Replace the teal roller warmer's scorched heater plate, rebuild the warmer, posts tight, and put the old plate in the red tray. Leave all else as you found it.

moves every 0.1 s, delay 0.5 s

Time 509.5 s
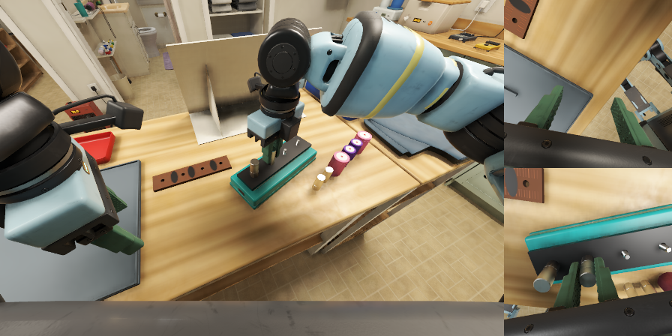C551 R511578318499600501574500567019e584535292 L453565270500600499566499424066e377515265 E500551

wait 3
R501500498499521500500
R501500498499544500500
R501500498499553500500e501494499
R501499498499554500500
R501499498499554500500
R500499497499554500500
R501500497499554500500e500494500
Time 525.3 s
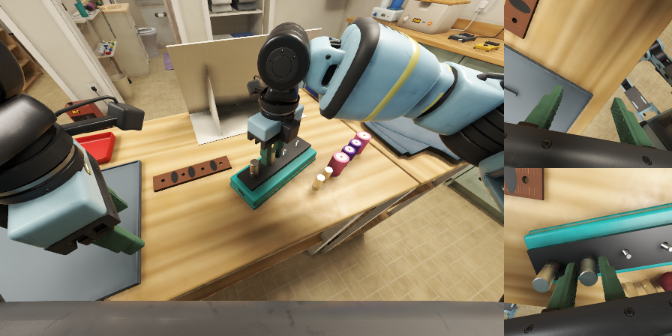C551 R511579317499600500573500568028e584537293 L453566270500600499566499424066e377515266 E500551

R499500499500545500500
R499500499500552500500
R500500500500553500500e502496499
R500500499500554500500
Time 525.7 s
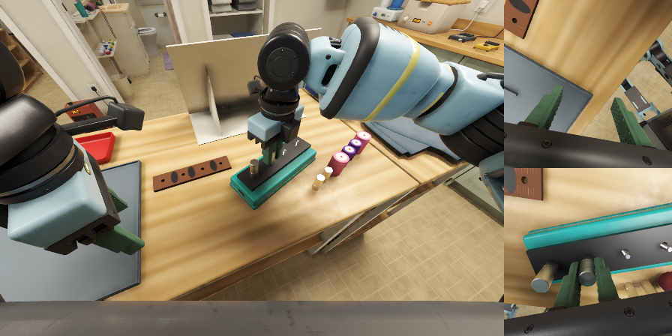C551 R512579318500600500574500567020e584537293 L453566270500600499566499424066e377515265 E500551

R500500499500554500500
R500499499500554500500e501494499
R501499499500554500500
R501500499500553500500
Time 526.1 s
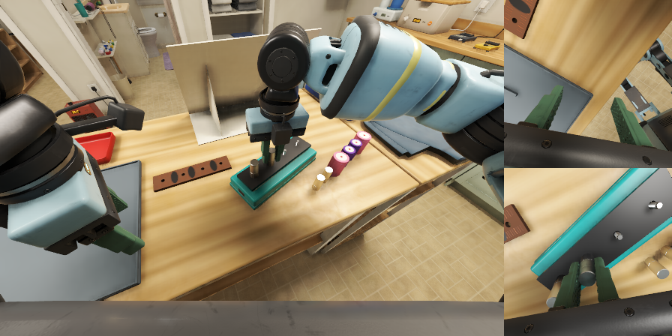C551 R512579317500600501600500510019e584536292 L453566270500600499566499424066e377515265 E500551

R501500499500553500500e499495500
R501500499500554500500
R501500499500554500500
R502500499500553500500e499493499
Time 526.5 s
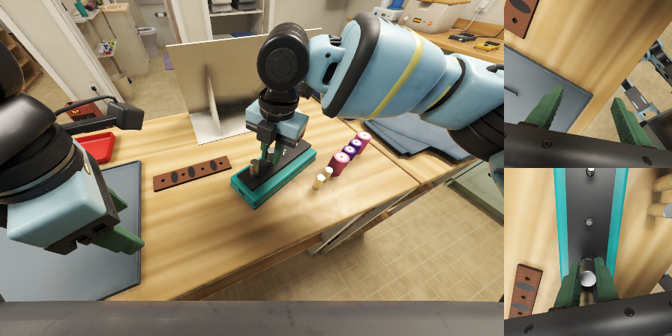C551 R512579317500600501570500428019e585533292 L453566270500600499566499424066e377515265 E500551

R501500498500553500500
R501499498500554500500
R501499498500554500500e499493499
R501499497499553500500
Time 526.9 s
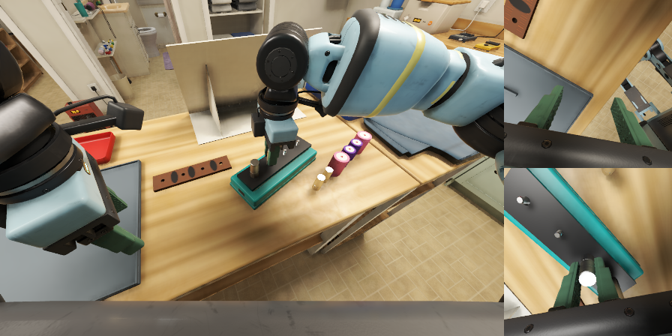C551 R512579317500600500508500400019e584532292 L453565270500600499566499424066e377515265 E500551

R501500497499553500500
R501500497499553500500e499493499
R501500497499553500500
R501500496500553500500
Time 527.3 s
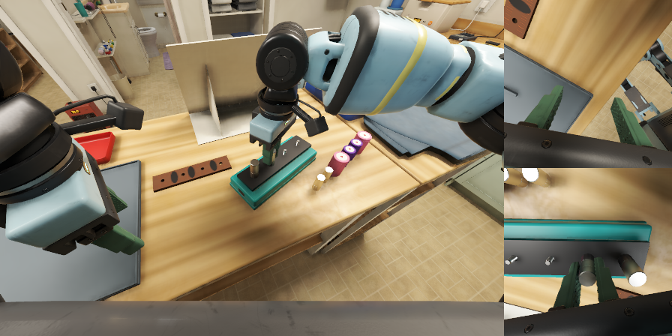C551 R512579317500600500434500425019e584530291 L453565270500600499566499424066e377515265 E500551

R500500496500554500500e500492498
R500500496499554500500e499491498
R500500496499553500500e499491498
R499500497499553500500
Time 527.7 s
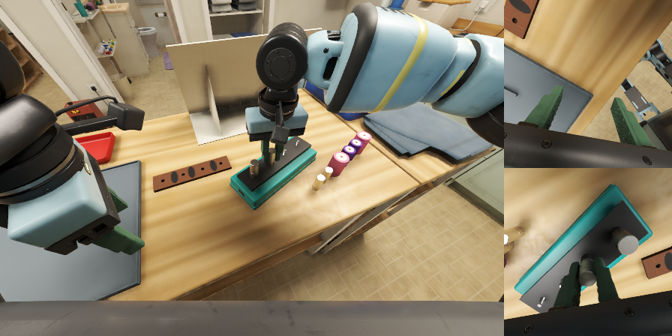C551 R512580317500600500400500493019e584527291 L453566270500600499566499424066e377516265 E500551

R499500497499547500500
R499500497500527500500
hold
hold
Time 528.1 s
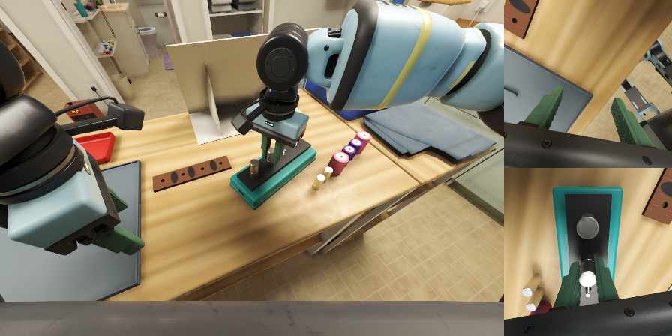C551 R511580317499600500432500574019e584523290 L453565270500600499566499424066e377515265 E500551

R500500499500500500500
hold
hold
hold
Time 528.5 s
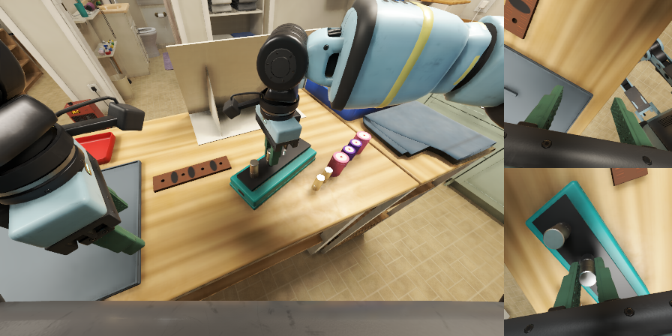C551 R511580317499600500470500595019e584522290 L453566270500600499566499424066e377516265 E500551

hold
R500500500500500500500
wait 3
R500500500500500500515
R500500500500500500510
hold
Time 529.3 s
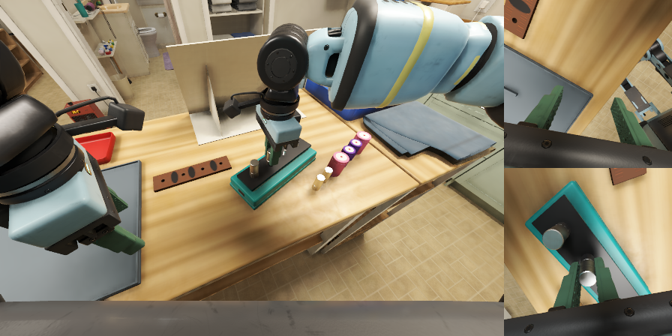C551 R511580317499600500471500596019e584522290 L453566270500600499566499424066e377516266 E500551

hold
R500500499500491500500
R500500498500470500500
R499500498500453500500
R499500499500447500500
